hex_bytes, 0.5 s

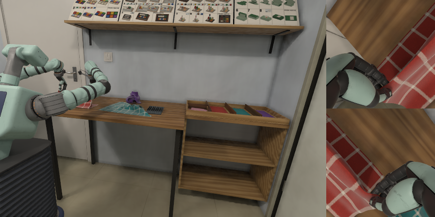R -544 252 1224, -7 87 -49, 11 50 86, 0, tips 13 36 103, 18 46 105, 4 46 104. L -797 251 1260, -8 86 -50, -15 -50 -85, 0, tips 14 -35 103, 18 -47 105, 4 -48 105. Base. Camera 1158, 2 27 96, 100 -6 0

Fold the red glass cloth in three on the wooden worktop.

7FA98A87F971807801FFB8008008008008008008008008007F266A87569A81380AFFF800800800800800800800800800800800800
